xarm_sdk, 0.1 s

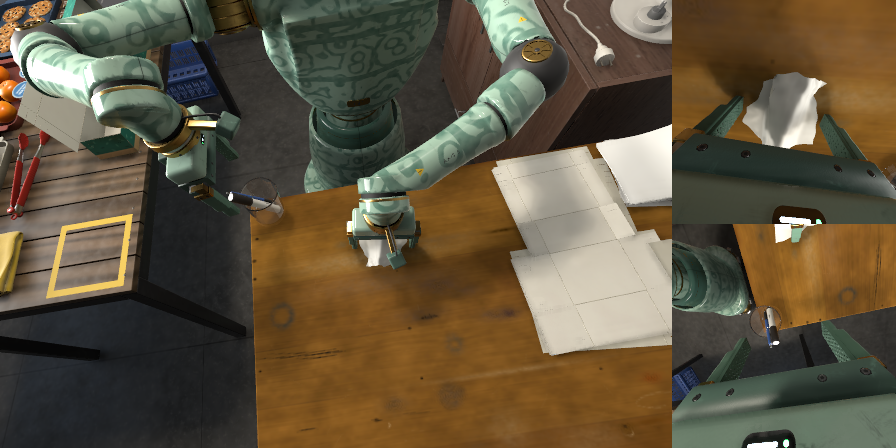R 490 -259 227, 0 20 -98, 100 0 0, 100. L 561 -12 16, -1 1 -100, -16 -99 -1, 108. Camera 834 -72 713, -43 -4 -90, 13 99 -11
right.set_servo_cartesian([490.3, -258.5, 227.2, -179.9, -11.5, 90.2])
right.set_gripper_position(773)
left.set_servo_cartesian([560.9, -12.0, 16.3, -179.5, 0.9, -9.1])
left.set_gripper_position(835)

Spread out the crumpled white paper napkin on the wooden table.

right.set_servo_cartesian([490.2, -258.5, 227.2, -179.9, -11.5, 90.2])
left.set_servo_cartesian([560.9, -11.9, 13.6, -179.5, 0.8, -9.1])
